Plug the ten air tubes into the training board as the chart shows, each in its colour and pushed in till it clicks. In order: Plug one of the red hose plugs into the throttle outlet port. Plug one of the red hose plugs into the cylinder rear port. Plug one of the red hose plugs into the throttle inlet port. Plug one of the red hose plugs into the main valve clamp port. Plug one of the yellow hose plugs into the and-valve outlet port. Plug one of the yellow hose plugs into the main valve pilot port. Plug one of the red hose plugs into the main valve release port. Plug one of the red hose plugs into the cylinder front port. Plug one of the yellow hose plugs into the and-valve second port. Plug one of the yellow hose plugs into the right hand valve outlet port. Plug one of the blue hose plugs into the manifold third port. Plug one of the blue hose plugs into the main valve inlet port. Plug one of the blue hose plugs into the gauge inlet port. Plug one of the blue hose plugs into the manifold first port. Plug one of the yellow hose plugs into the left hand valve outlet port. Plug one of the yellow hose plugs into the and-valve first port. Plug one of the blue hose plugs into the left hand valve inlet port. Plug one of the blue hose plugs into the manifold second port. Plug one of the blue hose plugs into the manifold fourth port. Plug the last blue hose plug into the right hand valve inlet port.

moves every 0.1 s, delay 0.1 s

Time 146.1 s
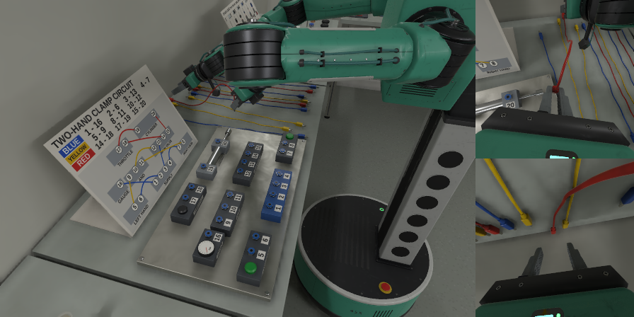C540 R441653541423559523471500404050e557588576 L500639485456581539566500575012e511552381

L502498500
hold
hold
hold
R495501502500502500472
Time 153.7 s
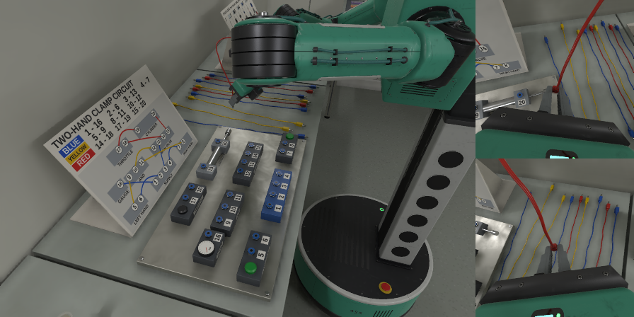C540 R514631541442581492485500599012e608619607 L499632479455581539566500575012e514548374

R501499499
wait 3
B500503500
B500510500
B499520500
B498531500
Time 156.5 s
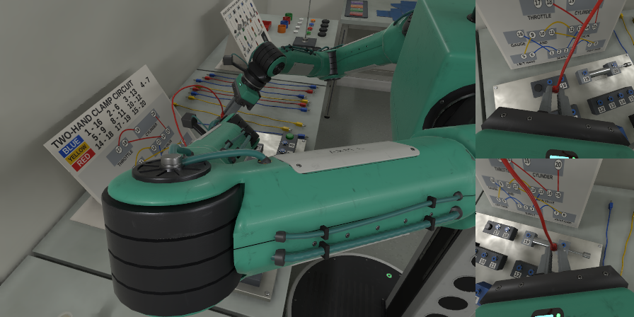C540 R492631454442581491485500599012e586619520 L477632393455581539566500575012e492548288

R499500498 L497501501
R498501498 L493504504
R495502498 L489509507
R493502498 L486513507
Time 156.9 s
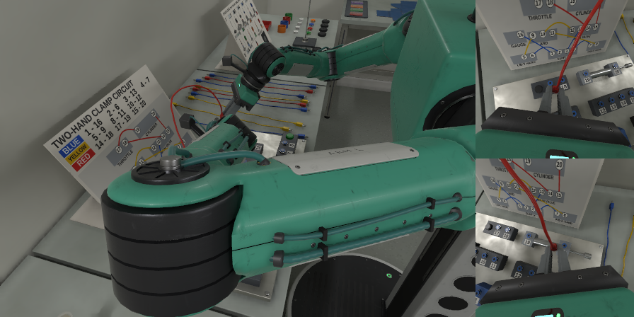C540 R491632453442581491485500599012e585619519 L474633394455581539566500575012e491549289

R492502497 L486516507
R493502497 L488518506
R493502497 L493520503e496513509
R494502498 L498521501500501500500e497513507
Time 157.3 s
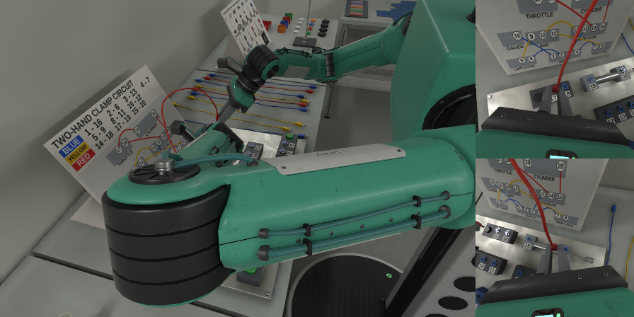C540 R488633452442581491485500599012e582620517 L469641397456581539566500575012e489554293

R495502498e496500496 L500518500e497511505
R496500498 L501512500
R498500498 L501506500
hold
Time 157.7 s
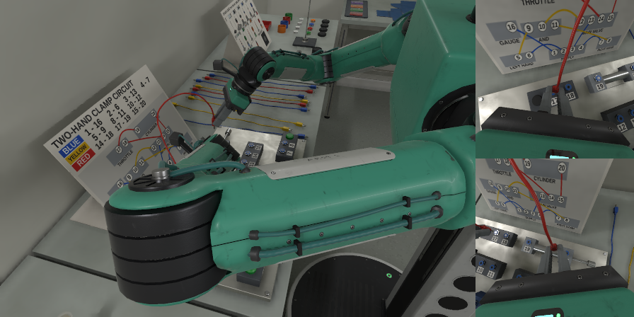C540 R485634452442581491485500599012e581620516 L468648397456581539567500574012e488558294

hold
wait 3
L501500499
L500501499
L499501499
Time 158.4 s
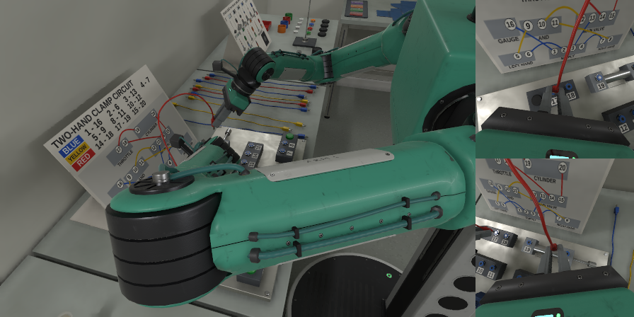C540 R485634451442581491485500599012e581620516 L468648397456581539567500574012e488558294

L500501499
L501502499
L501504499
L501504500
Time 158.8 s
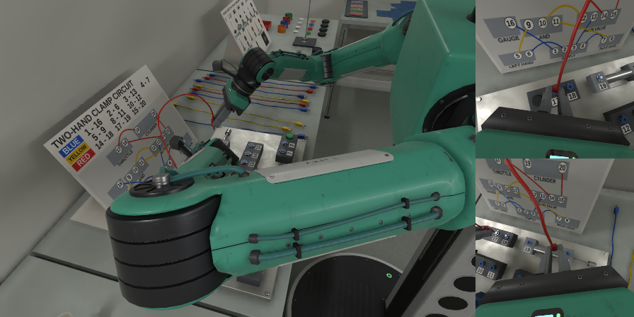C540 R485634451442581491485500599012e581620516 L468649396456581539567500574012e488559294

L501503500
L501503500
L501504500
L501505500
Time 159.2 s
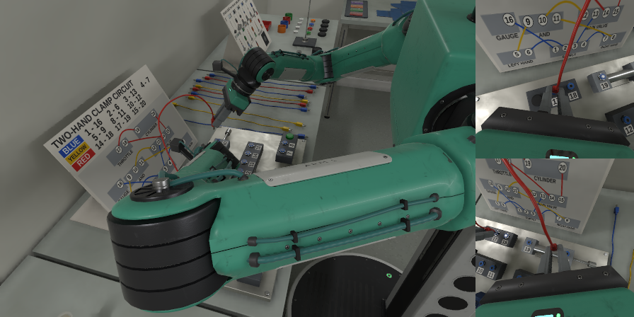C540 R485634451442581491485500599012e581620516 L468651396456581539567500574012e488561294

L501506500
L501506500
L500507499500500499500
L501499500500500500500
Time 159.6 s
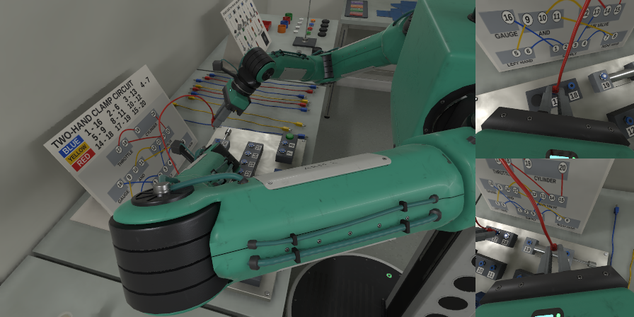C540 R485634451442581491485500599012e581620516 L468652396455580540567501574012e488562294

hold
L501498500
L501498500500500500500
hold
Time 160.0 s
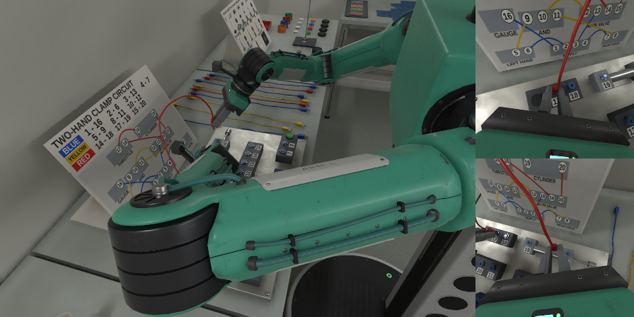C540 R485634451442581491485500599012e581621516 L468652396456581539567501574012e488562294

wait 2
L501499500
hold
L501501500
hold
L501502500500500499500
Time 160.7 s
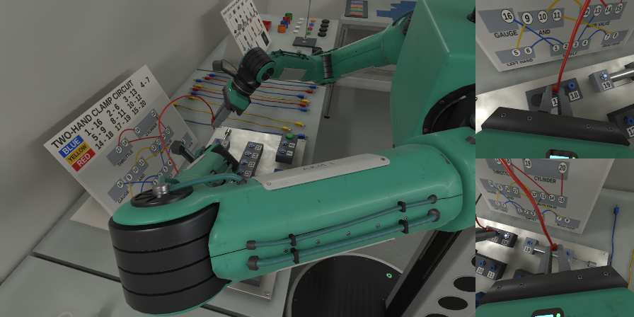C540 R485634451442581491485500599012e581620516 L468652396455580539567501574012e488562294

L500504500
hold
L500505500
L500506500500500500500
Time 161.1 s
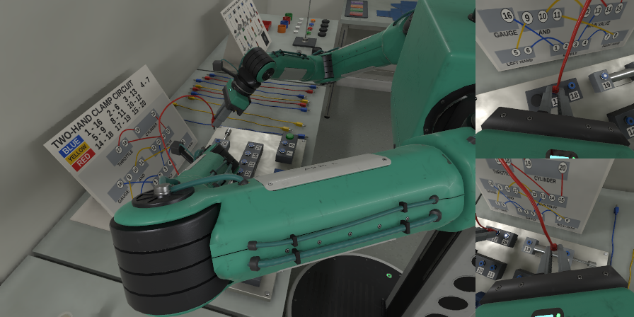C540 R485634451442581491485500599012e581620516 L468652396456581539567500574012e488562294

L500507500
L500506500
L500507500
L500508500
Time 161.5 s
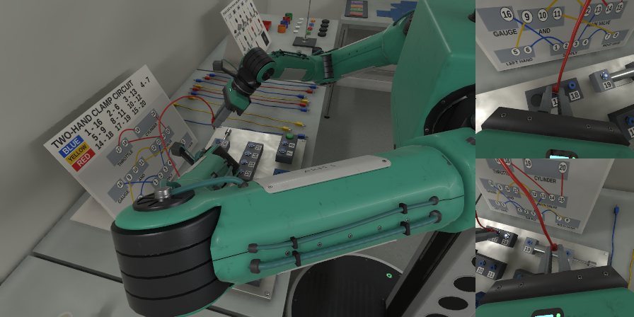C540 R485634451442581491485500599012e581620516 L468653396456580540567500574012e488563294

hold
L500509500
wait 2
L500506500
L500502501
